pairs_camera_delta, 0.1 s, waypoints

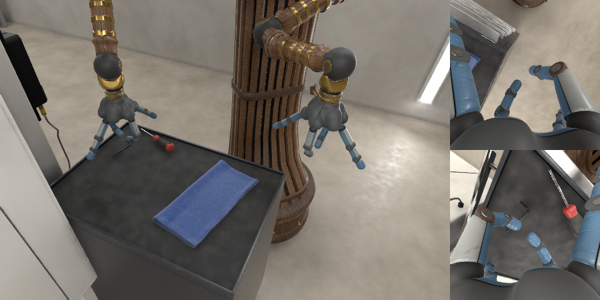R -362 -43 1116, -2 75 66, 82 40 -42, 25, tips 0 -24 163, 146 0 158, 0 21 163, -146 0 158. L 281 -7 962, -3 75 66, 64 -50 59, 30, tips 0 25 179, 144 0 159, 0 -25 179, -145 0 159. Camera 1647, 2 -75 -66

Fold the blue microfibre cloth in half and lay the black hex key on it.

R: position x=-1 y=+14 z=+13 grip=-1 thumb thumb_x=+0 thumb_y=+2 thumb_z=+0 index index_x=+0 index_y=+0 index_z=+0 middle middle_x=+0 middle_y=+0 middle_z=-1 ring ring_x=+0 ring_y=+0 ring_z=+0 | L: position x=+0 y=+1 z=+0 rotation rx=+0.1 ry=+0.1 rz=-0.2 grip=-1 thumb thumb_x=+0 thumb_y=+1 thumb_z=+0 index index_x=+2 index_y=+0 index_z=-2 middle middle_x=+0 middle_y=+0 middle_z=+0 ring ring_x=-1 ring_y=+0 ring_z=-1
